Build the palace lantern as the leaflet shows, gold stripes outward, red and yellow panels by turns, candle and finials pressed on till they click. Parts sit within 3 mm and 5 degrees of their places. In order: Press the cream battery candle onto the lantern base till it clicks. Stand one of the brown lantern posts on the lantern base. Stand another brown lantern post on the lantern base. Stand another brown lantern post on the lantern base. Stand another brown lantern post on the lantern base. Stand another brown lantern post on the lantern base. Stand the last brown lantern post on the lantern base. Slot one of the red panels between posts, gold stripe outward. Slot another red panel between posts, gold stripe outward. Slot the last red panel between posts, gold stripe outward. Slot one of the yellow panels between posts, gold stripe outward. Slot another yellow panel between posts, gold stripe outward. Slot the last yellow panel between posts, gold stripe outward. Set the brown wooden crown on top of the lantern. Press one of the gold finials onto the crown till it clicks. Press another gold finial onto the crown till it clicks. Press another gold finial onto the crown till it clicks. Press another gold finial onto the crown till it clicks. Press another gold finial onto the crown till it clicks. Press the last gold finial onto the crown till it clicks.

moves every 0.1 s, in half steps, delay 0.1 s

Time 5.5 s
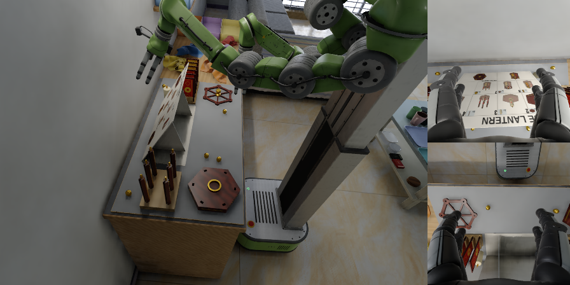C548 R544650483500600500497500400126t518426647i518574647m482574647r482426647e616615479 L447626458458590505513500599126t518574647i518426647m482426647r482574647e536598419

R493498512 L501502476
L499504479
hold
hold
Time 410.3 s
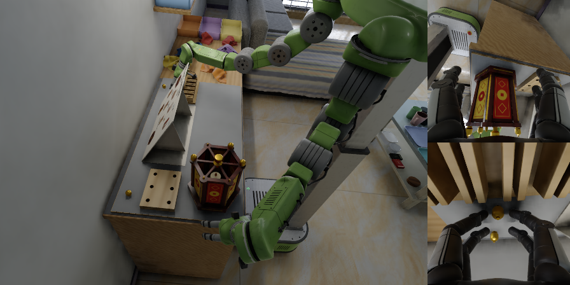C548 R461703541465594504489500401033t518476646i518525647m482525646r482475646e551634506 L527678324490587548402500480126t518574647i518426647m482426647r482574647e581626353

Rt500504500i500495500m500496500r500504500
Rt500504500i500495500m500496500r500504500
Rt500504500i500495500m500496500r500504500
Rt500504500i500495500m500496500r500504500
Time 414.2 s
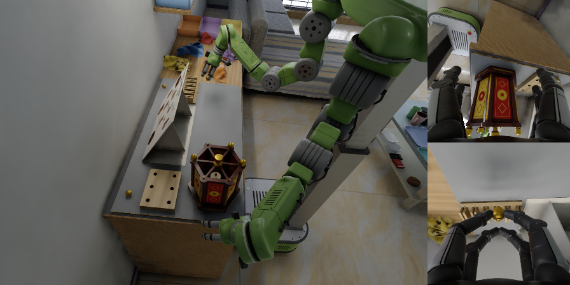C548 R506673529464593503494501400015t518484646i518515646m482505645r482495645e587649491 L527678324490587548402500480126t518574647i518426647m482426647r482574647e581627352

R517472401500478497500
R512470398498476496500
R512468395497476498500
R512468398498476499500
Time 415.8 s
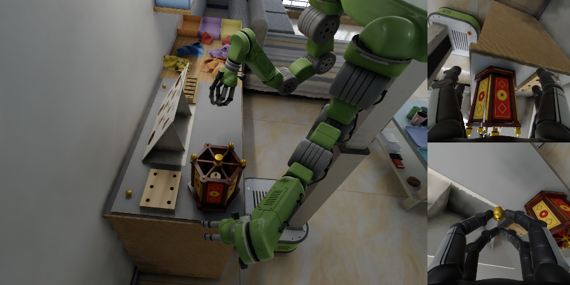C548 R517650441471594481555500417015t518484646i518515646m482505645r482495645e591639473 L527678323490587548402500480126t518574647i518426647m482426647r482574647e581627352

R505486394499482502500
R505486397499482502500
R506486400498482499500
R508488399497482500500
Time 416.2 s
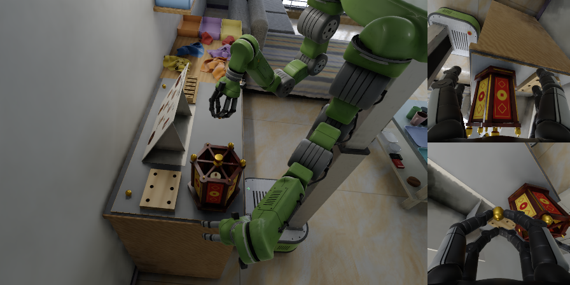C548 R517647419474594478566501425014t518484646i518515646m482505645r482495645e584636464 L527678323490587548402500480126t518574647i518426647m482426647r482574647e581627353

R511492396497484500500
R514494396497488500500
R515494394497492500500
R514494396499494502500
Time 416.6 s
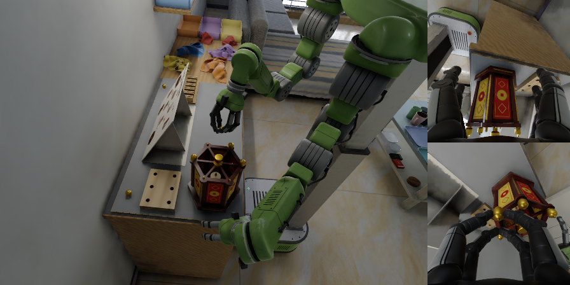C548 R519645396477594475574500433014t518484646i518515646m482505645r482495645e578634453 L526678323490587548402500480126t518574647i518426647m482426647r482574647e581627353

R513494400
R514498402
R518500400
R518504397
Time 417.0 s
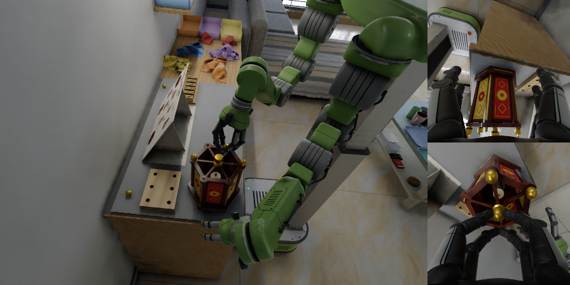C548 R522645374478594475576500434014t518484646i518515646m482505645r482495645e575630439 L527678323490587548402500480126t518574647i518426647m482426647r482574647e581627353

R517510401
R514522424
R510528452
R507520478
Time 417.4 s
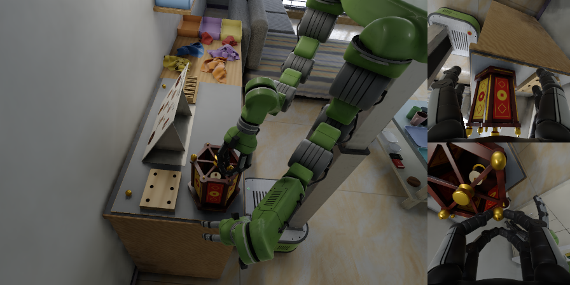C548 R525648354478594475575500434014t518485646i518515646m482505645r482495645e574626426 L527678323490587548402500480126t518574647i518426647m482426647r482574647e581627353

hold
hold
hold
hold
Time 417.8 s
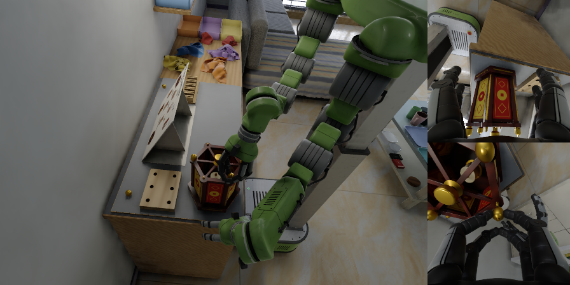C548 R525650351477594474576500434014t518485646i518515646m482505645r482495645e575627425 L527678324490587548402500480126t518574647i518426647m482426647r482574647e581627353

hold
R502502504
R501506506
R501506506
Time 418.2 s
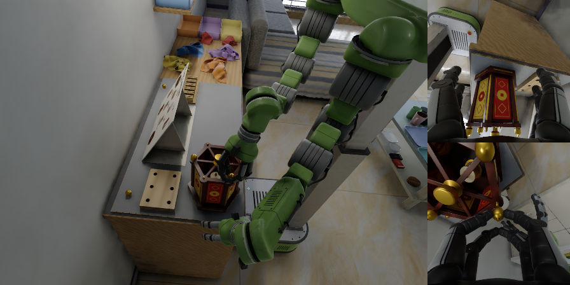C548 R525651351477594474576500435014t518485646i518515646m482505645r482495645e575627426 L527678323490587548402500480126t518574647i518426647m482426647r482574647e581627353

R502504504
R500502503
hold
hold
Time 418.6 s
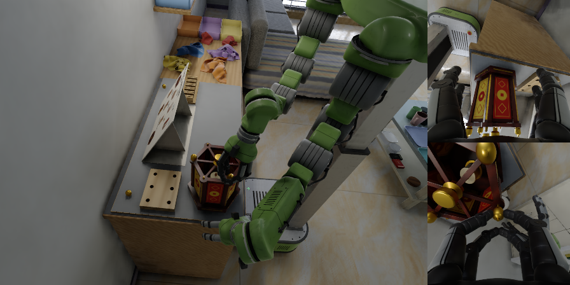C548 R525652352477594474576500435014t518485646i518515646m482505645r482495645e575628426 L527678323490587548402500480126t518574647i518426647m482426647r482574647e581627353

R503498502
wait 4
R502498504
hold
R502498504
hold
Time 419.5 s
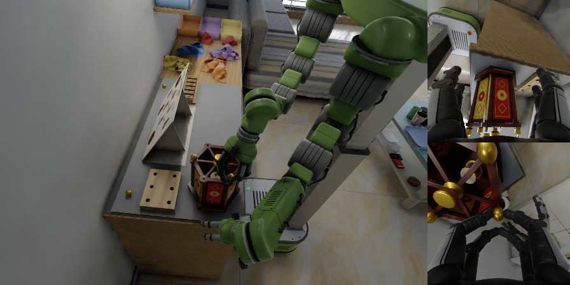C548 R525652352477594474576500435014t518485646i518515646m482505645r482495645e575628426 L527678323490587548402500480126t518574647i518426647m482426647r482574647e581627353

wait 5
R504500501
R504502501
R505504504
R503504505
